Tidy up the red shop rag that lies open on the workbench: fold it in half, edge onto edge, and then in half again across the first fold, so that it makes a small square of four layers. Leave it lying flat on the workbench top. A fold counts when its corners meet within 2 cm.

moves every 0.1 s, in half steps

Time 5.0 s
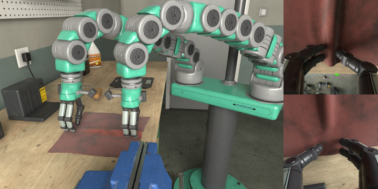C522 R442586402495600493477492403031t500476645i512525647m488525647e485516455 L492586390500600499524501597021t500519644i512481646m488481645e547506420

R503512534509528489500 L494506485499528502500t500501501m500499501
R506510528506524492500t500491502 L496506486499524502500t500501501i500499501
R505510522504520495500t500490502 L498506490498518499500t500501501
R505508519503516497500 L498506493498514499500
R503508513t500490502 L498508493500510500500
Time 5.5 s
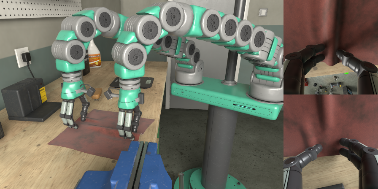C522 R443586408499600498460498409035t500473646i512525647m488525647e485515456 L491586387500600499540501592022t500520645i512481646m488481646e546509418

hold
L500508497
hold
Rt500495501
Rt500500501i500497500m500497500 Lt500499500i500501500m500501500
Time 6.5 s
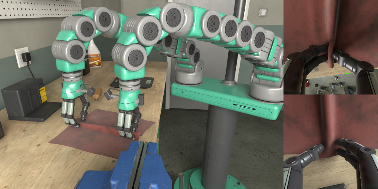C522 R443586408500600499459499409023t500478645i512518647m488518647e485514457 L491587387499600499541501591006t500511642i512488644m488488644e546510417

R499506502i500495500m500495500 Li500504500m500503500
Rt500504500i500495500m500495500 Lt500497500m500503500
Rt500505500i500495500m500495500 Li500503500
Rt500505500i500495500m500495500 Lt500498500m500503500
Ri500495500m500495500 Lt500497500i500503500
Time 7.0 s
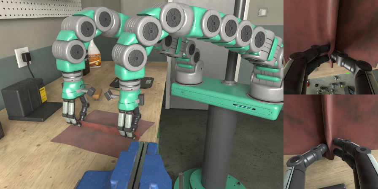C522 R444586408500600499459499409009t500485645i512511647m488511647e485514457 L491587387499600499541502591000t500507642i512491644m488491644e546510417

Rt500504500i500495500m500495500 Lm500503500
Rt500504500i500495500m500495500 Li500503500
Rt500504500i500495500m500495500 Lt500497499i500504500m500503500
Rt500504500i500495500m500495500
Rt500504500i500495500m500495500 Lt500496499i500504499m500504499
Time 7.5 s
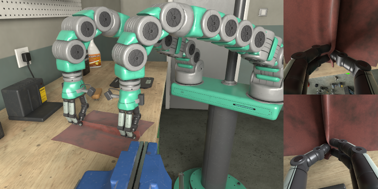C522 R444586408500600498460498409000t500490645i512505647m488504647e485514457 L491587387499600499541502591000t500507642i512492645m488492644e546510417

Rt500504500i500495500m500495500 L500506500
Rt500502500 Li500504499
Rt500505498i500496498m500496498
R499506502t500510496i500492496m500493496 L500504500
R499494502497500503500t500513494i500490495m500490495 L500492500497498503500t500496498m500504499
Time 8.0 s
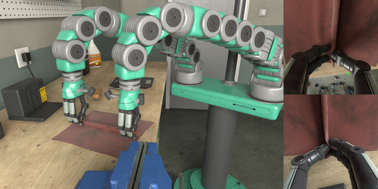C522 R444586408500600498459498409000t500490646i512503647m488503647e485513457 L491586387499600499541502591000t500507643i512492645m488492644e546510417

R497476500493500505500 L500476500495498503500
R497452500491500508500 L500452500492500506500t500495498i500505498
R497436500487500510500 L498436499490500510500m500504499
R494424498483498512500 L498422496488498511500
R490414497483498512500 L492418494487498513500
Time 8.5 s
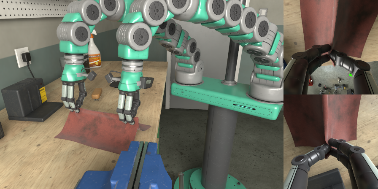C522 R442571407491599487461484409000t500490646i512503647m488503647e490499463 L490572386491599490539513591000t500506642i512493645m488493645e551498423

R485414490481498513500 L488412490487498513500
R481418485481498513500 L485416487487498513500i500505498
R477436481486498511500 L480436484488498511500
R475460480488498508500 L480458484491498508500m500505498
R483480486 L486480489
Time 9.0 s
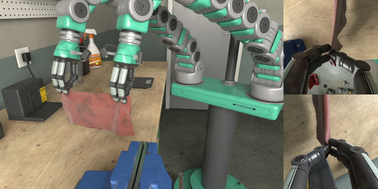C522 R437554403483595473465469412000t500491646i512503647m488503647e492490468 L485555383483596480536525590000t500506642i512493645m488493645e553491426

R494494495497500503500 L494492495497500503500
hold
R499500502
hold
hold
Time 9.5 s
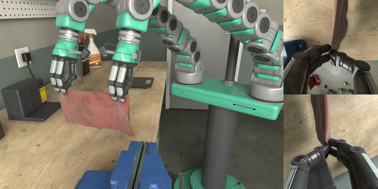C522 R437554403482595473465468412000t500491646i512503647m488503647e492490468 L485554382482596479536526590000t500506642i512493645m488493645e553491426

hold
hold
R500500500
hold
hold
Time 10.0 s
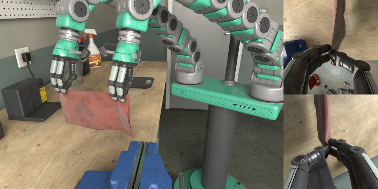C522 R437554403482595473465468412000t500491646i512503647m488503647e492490468 L485554382482596479536526590000t500506642i512493645m488493645e553491426

hold
hold
hold
hold
hold
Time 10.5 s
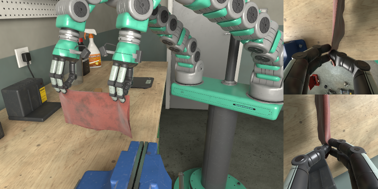C522 R437554403482595473465468412000t500491646i512503647m488503647e492490468 L485554382482596479536526590000t500506642i512493645m488493645e553491426

hold
hold
hold
hold
hold
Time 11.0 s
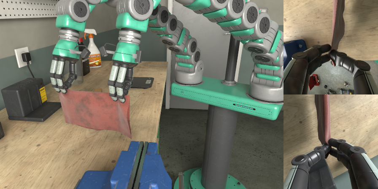C522 R437554403482595473465468412000t500491646i512503647m488503647e492490468 L485554382482596479536526590000t500506642i512493645m488493645e553491426

hold
hold
hold
hold
hold
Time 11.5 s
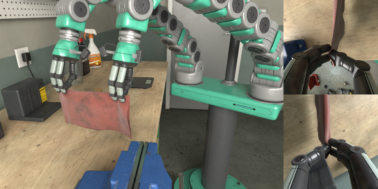C522 R437554403482595473465468412000t500491646i512503647m488503647e492490468 L485554382482596479536526590000t500506642i512493645m488493645e553491426

hold
hold
hold
R508514522508500491500 L508514522503500490500
R515528541513500485500 L516528544505500481500
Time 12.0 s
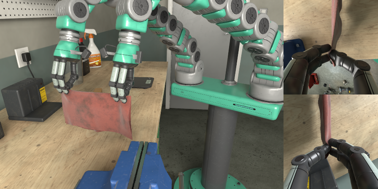C522 R438555404484596475464471411000t500491646i512503647m488503647e491490468 L485555384484597480537524590000t500506642i512493645m488493645e552491427

R516536550509500486500 L518536551501500486500e494504529
R519536546 L519536546497498495500e512490539
R519536544498500496500 L519536544493498499500e520488548
R517536545494500501500 L519538546492500501500e522492559
R519540546490500502500 L522540546490500502500e521496569
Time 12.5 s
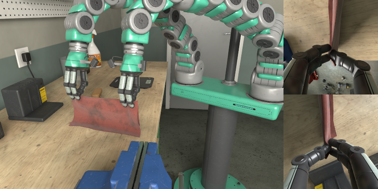C522 R442566417489596475463473411000t500491645i512503647m488503647e493485477 L490566398490596476538526589000t500506643i512493645m488493645e554490438

R520542548489500504500 L522546546489500504500e518498582
R521550551488500505500 L524552550488500505500e513500598
R521552553486500507500 L524554553485500506500
R521550551485500506500 L522550549485500506500
R519540544488500505500 L518540541485500506500
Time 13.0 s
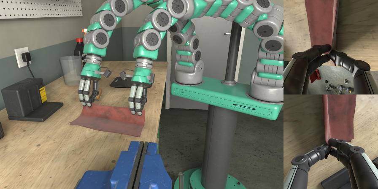C522 R448579430484591463464460416000t500491645i512503647m488503647e496481493 L496579410484592464536539585000t500506643i512493645m488493645e557491462

R513532531492500504500 L513532531489500504500
R509522520 L509522523
R505512512 L507512514
R501504506
hold
